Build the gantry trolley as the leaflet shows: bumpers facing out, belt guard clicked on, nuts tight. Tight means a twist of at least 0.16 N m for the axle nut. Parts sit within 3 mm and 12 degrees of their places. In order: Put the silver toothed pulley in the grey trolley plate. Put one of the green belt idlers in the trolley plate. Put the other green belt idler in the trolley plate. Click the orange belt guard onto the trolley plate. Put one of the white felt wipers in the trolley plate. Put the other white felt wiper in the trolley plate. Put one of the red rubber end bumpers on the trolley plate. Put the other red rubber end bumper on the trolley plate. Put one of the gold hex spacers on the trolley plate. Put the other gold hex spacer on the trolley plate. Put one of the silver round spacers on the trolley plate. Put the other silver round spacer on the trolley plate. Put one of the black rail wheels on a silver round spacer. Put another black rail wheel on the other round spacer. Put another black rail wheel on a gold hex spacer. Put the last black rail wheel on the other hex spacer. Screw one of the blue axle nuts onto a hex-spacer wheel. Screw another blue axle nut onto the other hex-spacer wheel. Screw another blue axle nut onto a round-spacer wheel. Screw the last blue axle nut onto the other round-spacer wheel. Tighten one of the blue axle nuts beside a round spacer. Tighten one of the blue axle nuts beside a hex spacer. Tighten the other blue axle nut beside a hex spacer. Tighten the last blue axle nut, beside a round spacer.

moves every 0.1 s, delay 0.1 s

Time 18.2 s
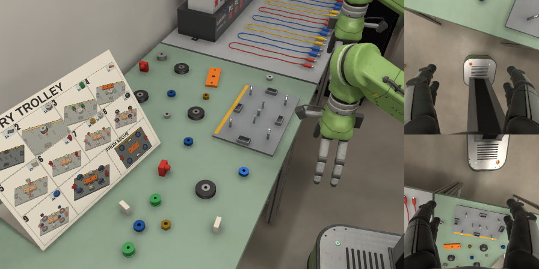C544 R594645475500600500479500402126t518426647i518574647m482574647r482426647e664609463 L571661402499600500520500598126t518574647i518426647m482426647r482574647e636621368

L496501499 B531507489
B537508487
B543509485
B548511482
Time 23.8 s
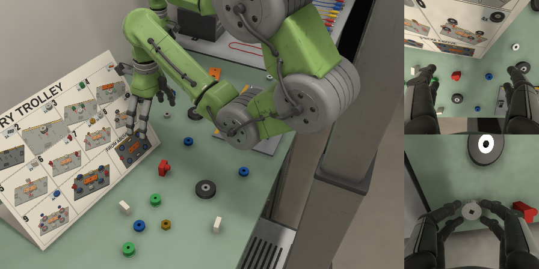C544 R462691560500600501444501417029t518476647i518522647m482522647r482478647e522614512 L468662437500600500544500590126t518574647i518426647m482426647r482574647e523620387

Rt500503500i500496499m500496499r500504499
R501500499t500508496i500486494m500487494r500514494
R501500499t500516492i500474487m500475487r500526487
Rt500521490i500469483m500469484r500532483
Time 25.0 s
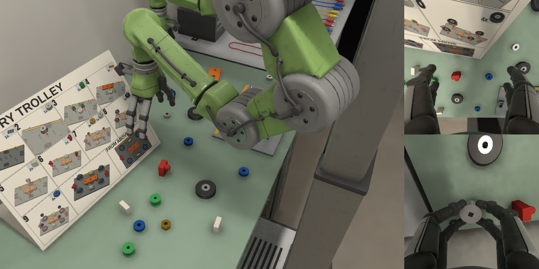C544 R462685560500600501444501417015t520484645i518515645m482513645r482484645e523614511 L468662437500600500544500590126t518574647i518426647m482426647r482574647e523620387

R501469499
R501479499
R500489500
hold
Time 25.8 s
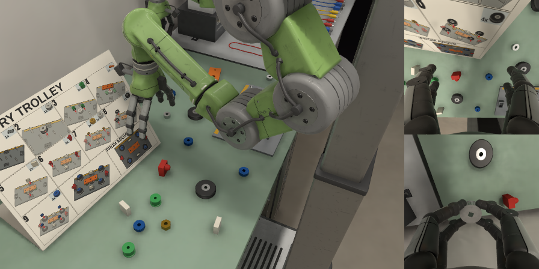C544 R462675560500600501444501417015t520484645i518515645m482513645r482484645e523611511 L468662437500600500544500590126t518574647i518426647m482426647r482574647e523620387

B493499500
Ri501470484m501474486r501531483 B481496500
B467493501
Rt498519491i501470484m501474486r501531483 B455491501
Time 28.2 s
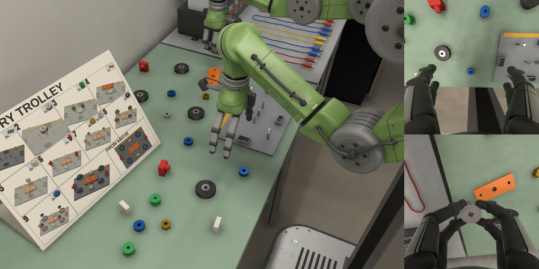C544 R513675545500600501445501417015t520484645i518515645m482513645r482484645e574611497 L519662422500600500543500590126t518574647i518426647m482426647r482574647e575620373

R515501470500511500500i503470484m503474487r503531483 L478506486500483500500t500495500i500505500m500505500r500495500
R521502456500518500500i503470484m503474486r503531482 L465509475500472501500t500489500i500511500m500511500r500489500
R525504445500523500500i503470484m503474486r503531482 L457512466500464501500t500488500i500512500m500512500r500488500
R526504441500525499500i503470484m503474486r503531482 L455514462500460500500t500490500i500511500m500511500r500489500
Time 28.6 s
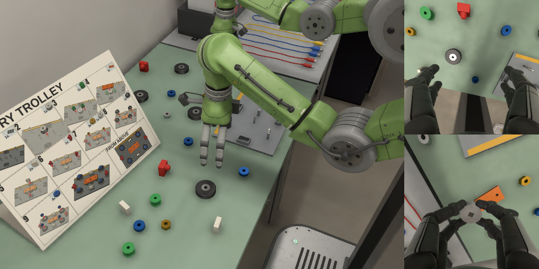C544 R521676528500600501425501434015t519484645i518515645m482514645r482484645e586621483 L505666412500600500505500600112t518564647i518436647m482436647r482564647e569623376

R526503440499526499500i503470484m503474487r503531483 L457514460500459500500t500493500i500511500m500511500r500489500
R525503440499526499500i503470484m503474487r503531483 L458513458499458501500t500495500i500511500m500511500r500489500
R526505441499526500500i503470484m503474487r503531483 L459513457499458501500t500495500i500511500m500511500r500489500
R526506443499526500500i503470484m503474486r503531482 L460513456499458501500t500494500i500511500m500511500r500489500
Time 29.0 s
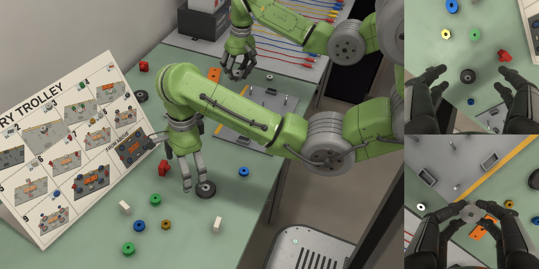C544 R532678502500600502406500467015t519484645i518515645m482514645r482484645e602629469 L486672395502600500446501584091t518556647i518449647m482449647r482551647e558627377

R525505445499525499500i503470484m503474486r503531482 L462514455499458501500t500493500i500511500m500511500r500489500
R524504448499522499500i503470484m503474487r503531482 L464514454499458501500t500492500i500511500m500511500r500489500
R521505455498517500500i503470484m503474487r503531482 L465513455498461502500t500491500i500512500m500512500r500488500
R515505468498510500500i503470484m503474487r503531482 L467508457498467502500t500491500i500512500m500512500r500488500
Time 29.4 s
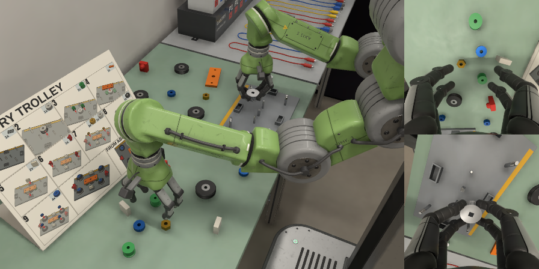C544 R541679482500600501400500496015t519484645i518515645m482514645r482484645e613632463 L472678378502600500410502543072t518548647i518460647m482460647r482540647e548628374

R509504481499504499500i503470484m503474487r503531482 L472504464499475501500t500491500i500510500m500506500r500490500
R505502492i503470484m503474487r503531482 L480501475500486501500t500490500i500505500m500506500r500495500
Ri503470484m503474487r503531482 L488501485499494501500t500488500i500503500r500497500
Ri503470484m503474487r503531482 L496503494t500497499i500506499m500506499r500494499
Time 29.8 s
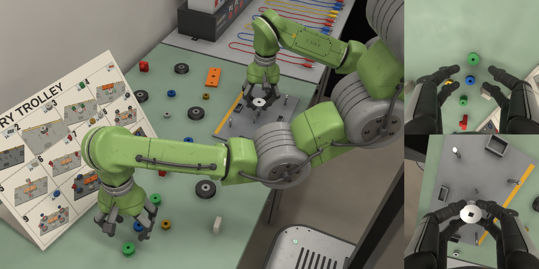C544 R544681475501600501400501502015t519484645i518515645m482514645r482484645e619633461 L460680364502600500401502513048t518534647i518471647m482470647r482530647e536626369

Ri503470484m503474487r503531482 L500504499t500491498i500516496m500517496r500484496
Ri503470484m503474487r503531482 L501504501t500496500i500500499m500501500r500499500
R501500500i503470484m504474487r503531482 L501502501t500492499i500505498m500506498r500494498
Ri503470484m504474487r503531482 Lt500500501i500492502m500492502r500508502
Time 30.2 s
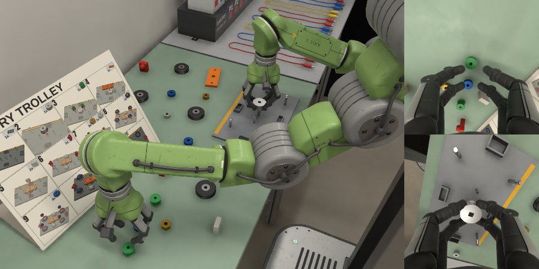C544 R544681475501600500400501502015t519484645i518515645m482514645r482484645e619633461 L460682363501600500401501513033t518527646i518477645m482478646r482522646e536627369

Ri504470484m504474487r503531482 Lr500506501
Ri504470484m504474487r503531482
Ri504470484m504474487r504531482 L501499500
Ri504470484m504474487r504531482 Lm500499500
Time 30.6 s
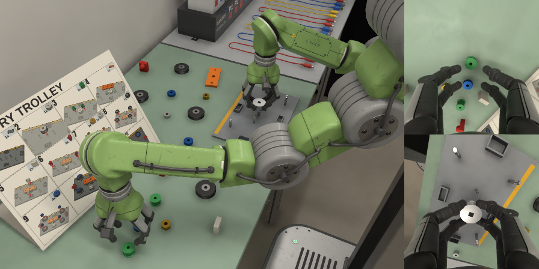C544 R544681475501600500400501502015t519484645i518515645m482514645r482484645e619633461 L459682363501600499401501513039t518528647i518472647m482472647r482528647e536627369

Ri504470484m504474487r504531482
R502499501i504470484m504474487r504531482 L502498500
Ri504470484m504474487r504531482
R502499500i504470484m504474487r504531482
Ri504470484m504474487r504531482
Ri504470484m504474487r504531482
R501500500500501500500i504470484m504474487r504531482
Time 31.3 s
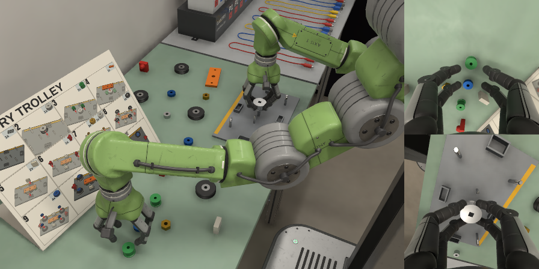C544 R544681475501600500400501502015t519484645i518515645m482514645r482484645e619633461 L460682363501600499401501513039t518528647i518472647m482472647r482528647e536627369

R502502501500502500500i504470484m504474487r504531482
R502503502500503500500i504470484m504474487r504531482
R502504502500504501500i504470484m504474487r504531482
R503504502i504470484m504474487r504531482
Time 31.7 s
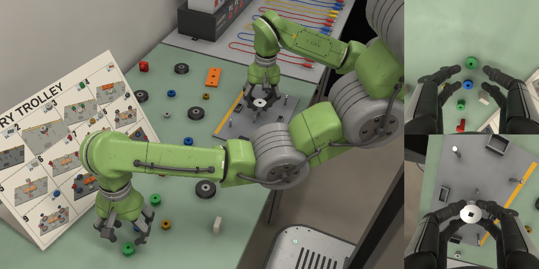C544 R545682476501600500400501505015t519484645i518515645m482514645r482484645e619633461 L460682363501600499401501513039t518528647i518472647m482472647r482528647e536627369

R502504501500501500500i504470484m504474487r504531482
R501504500i504470484m504474487r504531482
R501504500i504470484m504474487r504531482
R501504501i504470484m504474487r504531482
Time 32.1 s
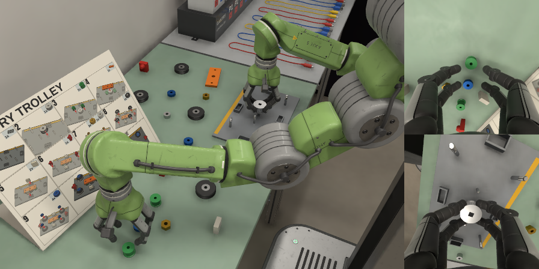C544 R545684476501600500400501507015t519484645i518515645m482514645r482484645e620634461 L460682363501600499401501513039t518528647i518472647m482472647r482528647e536627369

R501505500i504470484m504474487r504531482
R501505500i504470484m504474487r504531482
R501504500i504470484m505474487r504531482
R502504501i504470484m505474487r504531482
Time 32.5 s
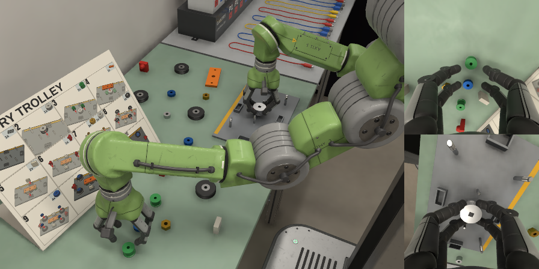C544 R545686476501600500400501507015t519484645i518515645m482514645r482484645e620635461 L460682363501600499401501513039t518528647i518472647m482472647r482528647e536627369

R501505500i504470484m505474487r504531482
R501505500i504470484m505474487r504531482
R501504500i505470484m505474487r504531482
R501504501i505470484m505474487r504531482
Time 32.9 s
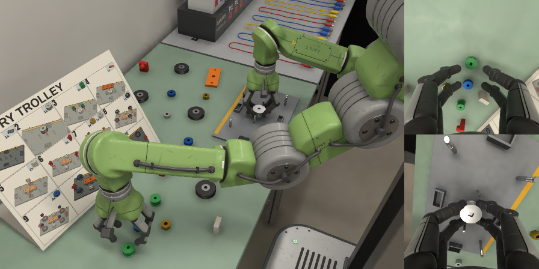C544 R545689476501600500400501507015t519484645i518515645m482514645r482484645e620635461 L460682363501600499401501513039t518528647i518472647m482472647r482528647e536627369

R501505501i505470484m505474487r504531482
R501504500i505470484m505474487r505531482
Ri505470484m505475487r505532482
Ri505470484m505475487r505531482
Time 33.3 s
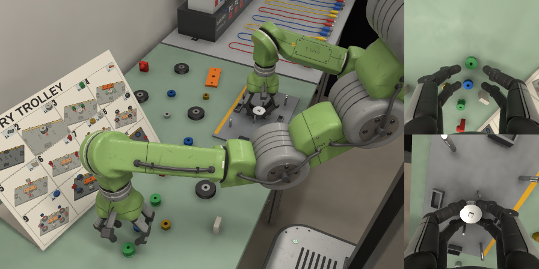C544 R545690476501600500400501507015t519484645i518515645m482514645r482484645e620635461 L460682363501600500401501513039t518528647i518472647m482472647r482528647e536627369

Rt497519491i505470484m505474487r505531482 L501499501
Ri505470484m505474487r505531482
R501500500i505470484m505475487r505532482
Ri505470484m505475487r505532482
Ri505470484m505474487r505531482
Ri505470484m505474487r505531482
Ri505470484m505474487r505531482
Ri505470484m505475487r505531482
Ri505470484m505475488r505531482
Ri505470484m505475488r505531482
Rt499514494i503478490m503482492r503523489 L501501500
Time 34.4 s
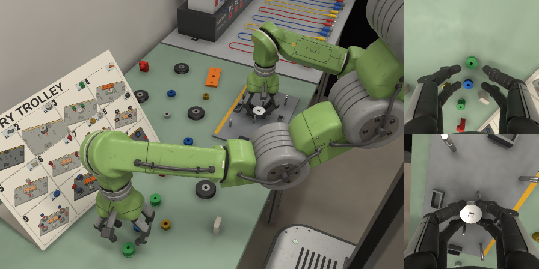C544 R545690476501600500400501507016t519484645i518515645m482514645r482484645e620636461 L460682363501600499401501513039t518528647i518472647m482472647r482528647e536627369

Rt499504499i501493498m501494498r501507498 L502508500
R501501500500499500500t500499500i500501500m500501500r500499500 L502515499
R501502500t500499500i500501500m500501500r500499500 L501521499
Rt500498500i500502500m500502500r500499500 L501521500t500496500i500504500m500504500r500497500
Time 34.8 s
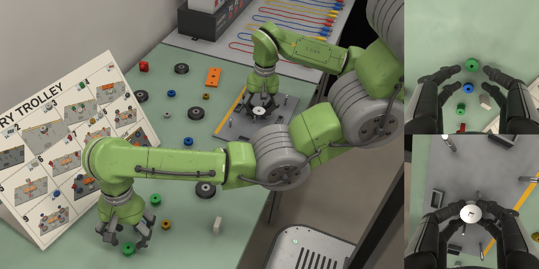C544 R545690476501600501400501506020t520482645i518518646m482516645r482482646e620636461 L460688363501600499401501513039t518528647i518472647m482472647r482528647e536628369

Rt499498500i500501500m500502500r500499500 L501515501t500491500i500509500m500509500r500491500
R502498500t499496500i500503500m500503500r500497500 L501507501500500501500t500488500i500512500m500512500r500488500
R502486500m500503500 Lt500489500i500512500m500512500r500488500
R501473504i500503499r500498499 Lt500497499i500505499m500505499r500496499
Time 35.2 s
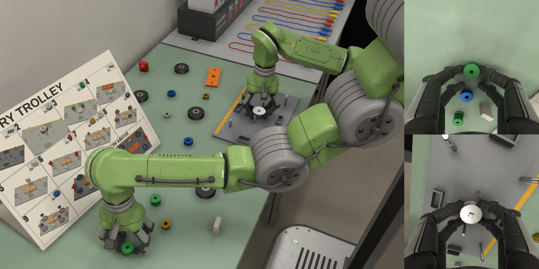C544 R545689476501600500400501506025t519478645i518520646m482518645r482480646e620636461 L460692363501600500401501513024t518519647i518479647m482481647r482519647e536629369

R498466517t501500500i500503500m500503500r500498500 Lt500493496i500512495m500509496r500492496
R496467534t500499501m500504501r500497501 Lt500487493i500519491m500514492r500487493
R498479551i500503501m500504501r500497501 Lt500486494m500513493r500487494
R504492563t499498501m500503501 L501500500t500484494i500520492m500510495r500490496
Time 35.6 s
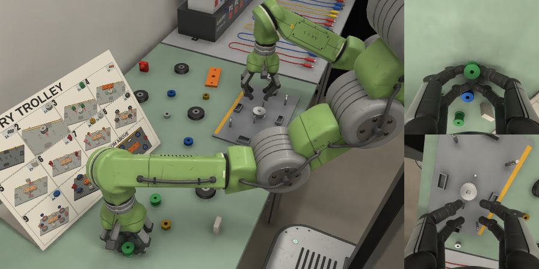C544 R544676486500600500400500506030t519477646i518523646m482522646r482477646e617632462 L460692363501600500401501513022t518519646i518481646m482493642r482508642e536629369

R513498566 Lm500506498
R522499565500501500500m500502500r500499500 L502497501t500485495
R529499562m500501500 L504487503
R533499559 L506476507
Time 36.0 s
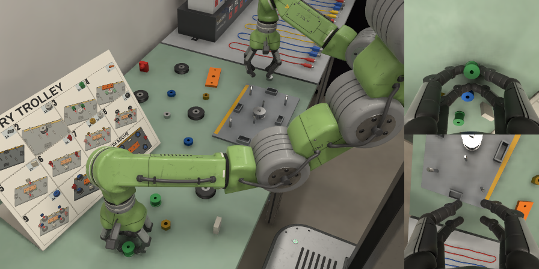C544 R550675514500600499400500507033t518476647i518524646m482524646r482476646e611630467 L460692364501600500401501513022t518518646i518481646m482494642r482506642e537629369

R535499553 L516468521
R533499546 L526468536
R528500533 L534479546
R520501521 L537491551500501499500
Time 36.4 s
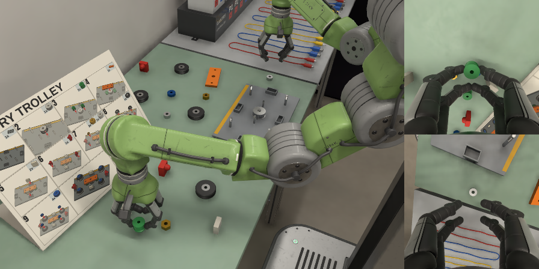C544 R564675535500600499400500507033t518475647i518524646m482525646r482475646e609628474 L468679375500600499401500513022t518518647i518481646m482494642r482507642e543629372

R510501510 L538497552
L538498552501501499500
R501499499 L539499552501501499500
L539500552501501499500
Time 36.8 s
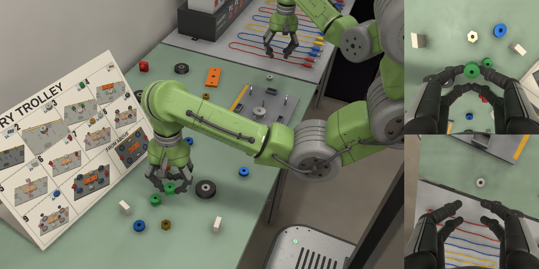C544 R568675539500600499400501507033t518475647i518524646m482525646r482475646e610628476 L484678397500600499401500514022t518518647i518481646m482494642r482507642e556632377

L538501552501501499500
L538501552501501499500
L538500553501501499500
L539501553501502499500
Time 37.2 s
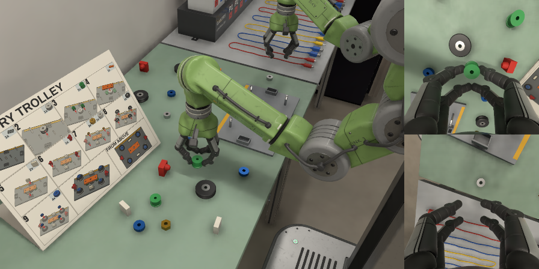C544 R568675539501600500400501507033t518475647i518524646m482525646r482475646e610628475 L503678423500600499401500516022t518518647i518481646m482494642r482507642e564634380

L541500553
L542499553
L542499553501501500500
L541499554
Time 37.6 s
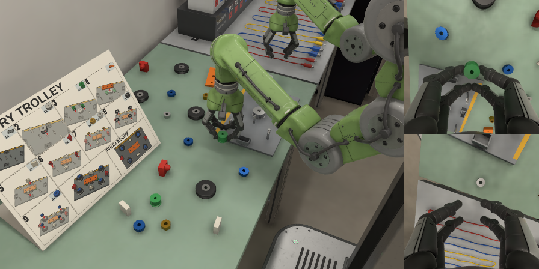C544 R568675539501600500400501507033t518475647i518524646m482525646r482475646e610628475 L518678443500600499402500518022t518518647i518481646m482494642r482507642e565634384

L540499553501501499500
L539500553
L539500553501501499500
L538500552
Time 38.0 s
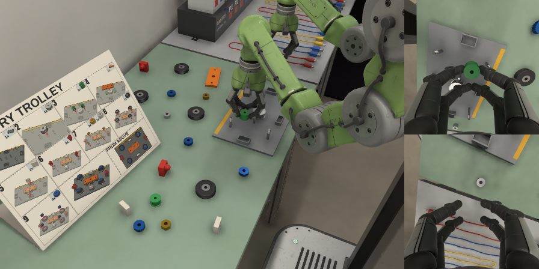C544 R568675539501600500400501507033t518475647i518524646m482525646r482475646e610628475 L537678469500600498402500519022t518518647i518481646m482494642r482507642e565632400

L536501548
L532503541502501500500
L523505530
R500499498 L514506518
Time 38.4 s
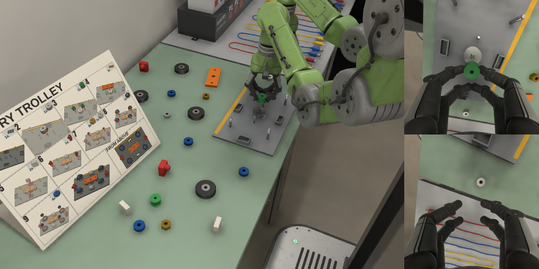C544 R568675539501600500400501507033t518475647i518524646m482525646r482475646e610628475 L550680487500600499402500520022t518518647i518481646m482494642r482507642e567629412

L507503508
hold
hold
hold
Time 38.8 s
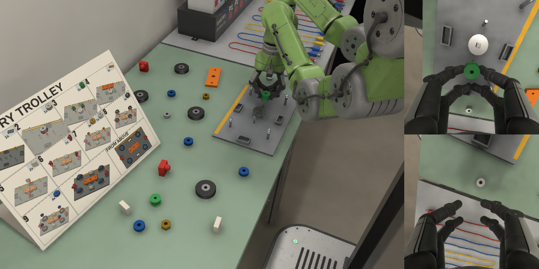C544 R568675539501600500400501507033t518475647i518524646m482525646r482475646e610628475 L552681489500600500402500520022t518518647i518481646m482494642r482507642e567629414

hold
hold
L500500499
R500499498 L499500498
hold
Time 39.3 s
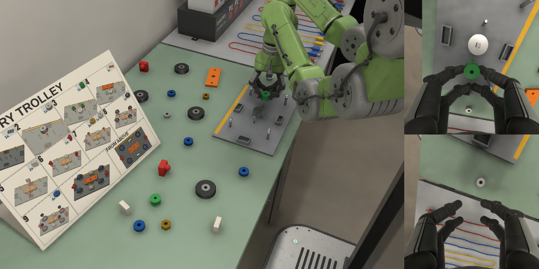C544 R568675539501600499400501507033t518475647i518524646m482525646r482475646e610628475 L551681489500600500402500520022t518518647i518481646m482494642r482507642e567629414

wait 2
R500499499
L500500498
L499501497
L499502497
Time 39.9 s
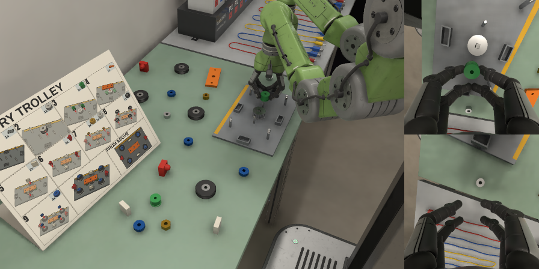C544 R568675539501600499400501507033t518475647i518524646m482525646r482475646e610628475 L551681488500600500402500520022t518518647i518481646m482494642r482507642e567629413

L500503498
L501504499
L501504499
L500505499500500500500
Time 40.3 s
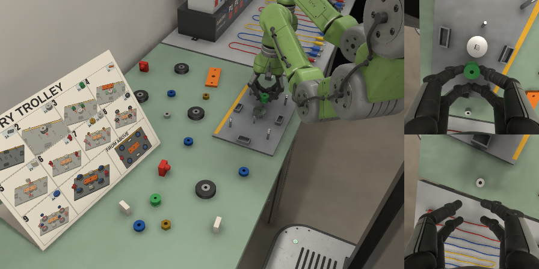C544 R568675539501600500400501507033t518475647i518524646m482525646r482475646e610628475 L551683488500600500402500520022t518518647i518481646m482494642r482507642e567629413

L500505499
L501505499
L501504498
L500504498
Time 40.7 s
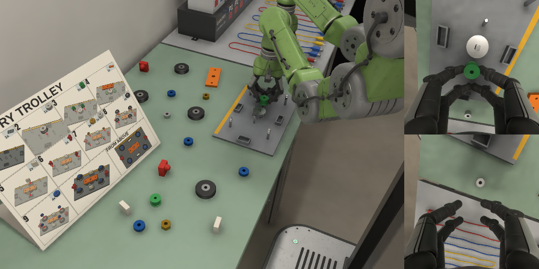C544 R568675539501600499400501507033t518475647i518524646m482525646r482475646e610628475 L551686488500600499402500520022t518518647i518481646m482494642r482507642e567630413

L500505498
L501505499
L501505499
L501505499
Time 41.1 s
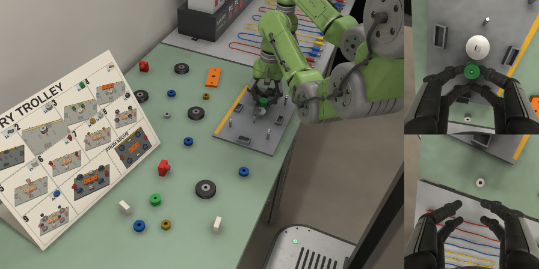C544 R568675539501600500400501507033t518475647i518524646m482525646r482475646e610628475 L551688488500600500402500520022t518518647i518481646m482494642r482507642e567630413

L500505498
L500504498
L501504498
L501502499
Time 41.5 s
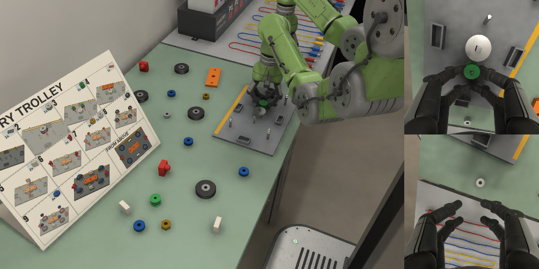C544 R568675539501600500400501507033t518475647i518524646m482525646r482475646e610628475 L551690488500600500402500520022t518518647i518481646m482494642r482507642e567630413

hold
hold
Lt500489496i500515495m500504498r500496498
L500500499500499500500t500497499i500504499m500501500r500499500
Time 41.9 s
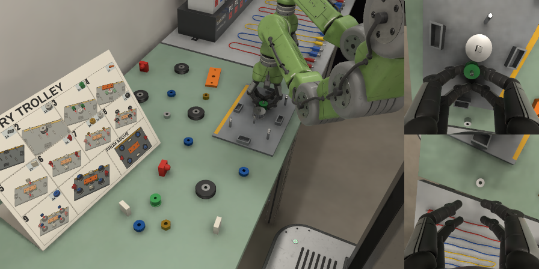C544 R568675539501600500400501507033t518475647i518524646m482525646r482475646e610628475 L551690488500600500402500520022t518518647i518481646m482494642r482507642e567630413

Lt500501500i500499500m500499500r500501500
Lt500502500i500499500m500499500r500501500
Lt500502500i500499500m500498500r500502500
R499499498 L501499498t500503500i500498500m500497500r500502500
R490501496500501500500e496497502 L501489499t500506500i500493500m500490502r500510502e500500499
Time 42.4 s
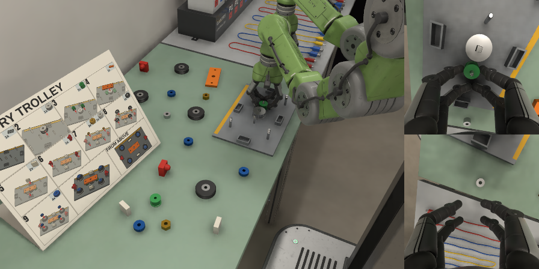C544 R568675539501600500400501507033t518475647i518524646m482525646r482475646e610628475 L551690488500600499402500519026t518521647i518479646m482492642r482509642e567630413

R479503494t500497500i500503500m500503500r500497500 L499478497t500508500i500491500m500485503r500514503e499498501
R464504492500502500500t500491500i500509500m500509500r500491500 L488472485t500504500i500495500m500485503r500514503e496500493
R451505490500503500500t500489500i500511500m500511500r500489500 L475473470i500499500m500489502r500510502e494503482
R444505488501503500500 L465483458500499500500m500494502
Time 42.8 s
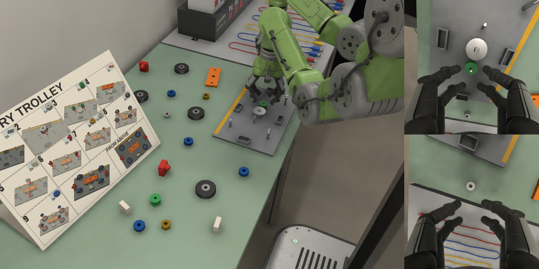C544 R556677537501600499400501509043t518470647i518529646m482530646r482470646e603627479 L547681484500600500402500519040t518528647i518472646m482478645r482522645e566631408

R443506488501503501500 L460494451m500497501r500503501
R443506489500503501500 L459499449499498500500m500498501r500502501
R444506490500503501500 L459499451499498500500
R448505490501503502500 L460499451499498500500
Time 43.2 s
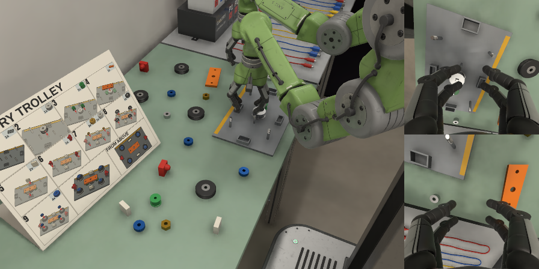C544 R531680532502600499401502514055t518464647i518535646m482536646r482464646e588625485 L530678464501600501401500517039t518527647i518473646m482474646r482526646e563634395

R454505491501503502500 L460499451499498500500
R466503492 L460499451499498500500
R478501494 L459500451499498501500
R489500497 L459500450499498501500
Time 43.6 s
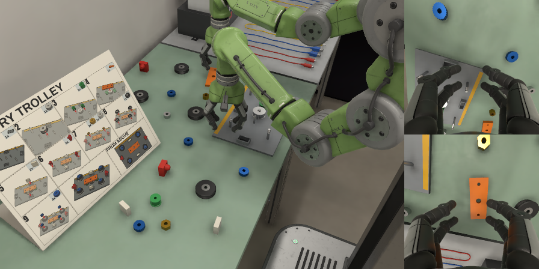C544 R514682529502600499401502517055t518464647i518536646m482536646r482464646e579621487 L515678446501600501401501515039t518527647i518473646m482473647r482526647e562635388

L459500450499498501500
L458500450499498501500
L457501450499498501500
R501500499 L456501450499498501500
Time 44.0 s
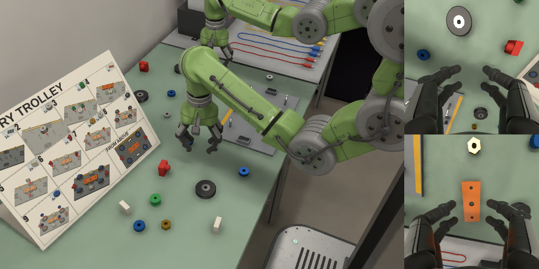C544 R511683529501600500401501517055t518464647i518536646m482536646r482464646e577621487 L497678426501600501401501512039t518527647i518473646m482473647r482526647e559634383

L458501450
L462502454499499501500
L468503461
L477503472499499501500
